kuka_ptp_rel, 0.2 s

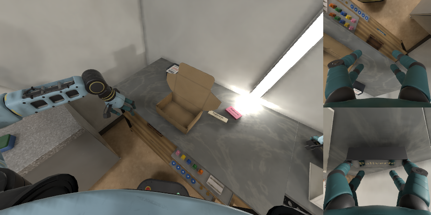R joints 54 75 -86 51 57 -44 -8, 400 -786 46, 10 -64 -77, 99 16 -1, 101, tips 18 -58 132, 19 59 132, -19 39 135, -19 -39 136. L joints 72 71 -81 120 82 -71 -42, 442 229 147, 17 -21 -96, 3 98 -20, 64, tips 19 40 131, 19 -41 131, -19 -40 131, -19 40 131. Torso joints 687. Base. Head 7 53. Camera 128 7 619, 60 7 -80, 12 -99 0

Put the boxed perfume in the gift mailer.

R: PTP_REL {A1 0.74, A2 4.77, A3 0.84, A4 10.62, A5 -2.57, A6 -4.33, A7 3.51}
R: GRIP(85.0)
R: SET_thumb({thumb_x 0.0, thumb_y 4.3, thumb_z -1.5})
R: SET_index({index_x 0.0, index_y -5.3, index_z -2.2})
R: SET_middle({middle_x 0.0, middle_y -5.9, middle_z -2.5})
R: SET_ring({ring_x 0.0, ring_y 5.9, ring_z -2.5})
L: PTP_REL {A1 0.01, A2 -0.16, A3 -0.01, A4 -0.18, A5 0.01, A6 -0.04, A7 -0.03}
L: GRIP(64.3)
